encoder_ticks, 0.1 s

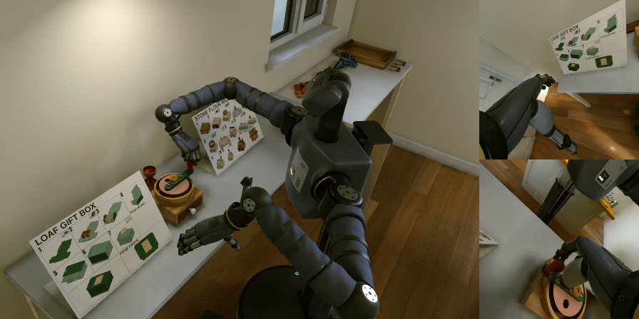R joints 96 54 -102 83 129 -98 -114, 469 -294 989, 0 1 -100, -80 60 0, 26, tips 15 26 125, 24 66 126, 7 66 126, -10 40 66, -21 39 59. L joints 100 76 -73 126 84 -82 41, 455 284 1137, 0 0 -100, -98 18 0, 96, tips 15 28 114, 21 -121 114, 4 -122 115, -13 -122 112, -29 -118 91. Torso joints 699. Base. Camera 545 941 1954, -18 -77 -61, -98 17 7
3142,2657,887,2993,3513,929,756,26,15,26,125,24,66,126,7,66,126,-10,40,66,-21,39,59,3186,2911,1214,3481,2999,1120,2512,96,15,28,114,21,-121,114,4,-122,115,-13,-122,112,-29,-118,91,699,0,0,2048

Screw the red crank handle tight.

3134,2608,897,2978,3458,837,611,9,14,26,125,24,65,126,7,60,126,-10,40,66,-21,39,59,3187,2910,1215,3482,2999,1119,2514,96,15,27,114,21,-122,114,4,-122,115,-13,-122,112,-29,-118,92,699,0,0,2048
